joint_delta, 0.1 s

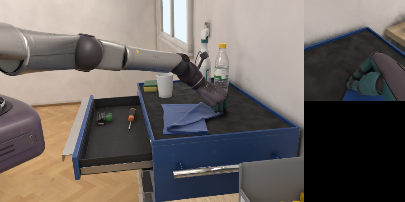R joints -16 100 -79 30 45 50 113, 827 -109 75, 51 -2 -86, -12 -99 -5, 0, tips 17 41 126, 16 54 126, 7 45 63, -10 42 56, -22 42 51. Torso joints 879. Camera -91 -523 445, 74 60 -32, 62 -78 -4

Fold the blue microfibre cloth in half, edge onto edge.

R472475517543503498448500t500519493i504480492m500500500r500500500l500500500
